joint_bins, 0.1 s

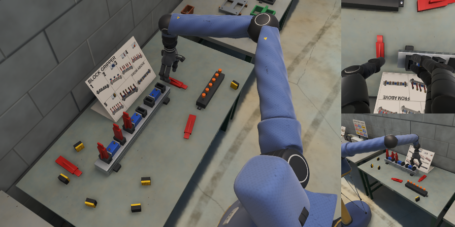R joints 121 62 -137 81 -74 17 16, 745 -707 186, -2 1 -100, 0 100 1, 67, tips 0 -46 177, 15 44 178, -15 44 178. Torso joints 725. Base. Camera 198 259 1379, 28 -50 -82, -87 -49 0

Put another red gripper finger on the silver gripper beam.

122 129 126 119 133 129 121 112 128 128 128 128 128 128 128 128 128 128 128 128 128
